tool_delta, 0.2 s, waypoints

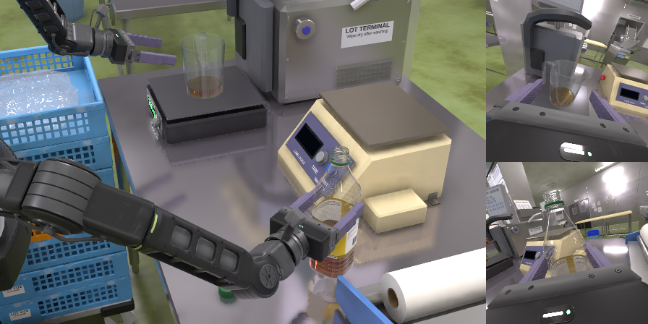R 170 737 990, 62 -1 79, 79 0 -62, 79. L -214 679 1569, 87 31 38, 40 0 -92, 110. Camera 895, -1 55 84, 100 1 0

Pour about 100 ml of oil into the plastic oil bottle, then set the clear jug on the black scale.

R500500500500499499531 L500500500500500500500
